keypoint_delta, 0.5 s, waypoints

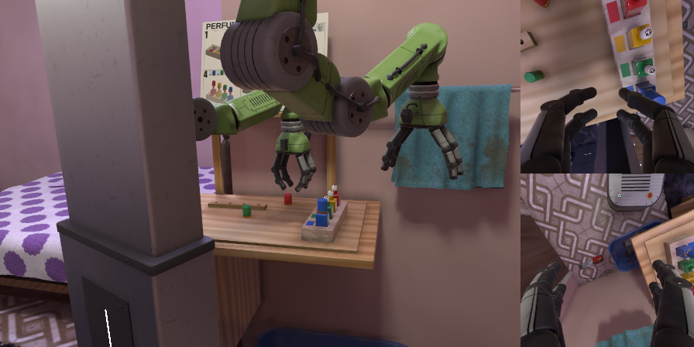R 340 234 927, 1 100 2, -76 0 65, 126, tips 18 -74 147, 18 74 147, -18 74 147, -18 -74 147. L 80 329 1170, 1 100 -1, 80 -1 -60, 31, tips 19 24 146, 18 -23 146, -18 -23 146, -18 23 147. Base. Camera 472, -1 24 97, 100 4 0

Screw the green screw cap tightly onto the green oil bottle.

R500500500500500500500500500t500500500i500500500m500500500r500500500 L439525550511500554490500451t500501500i500498500m500498500r500502500 B500500500
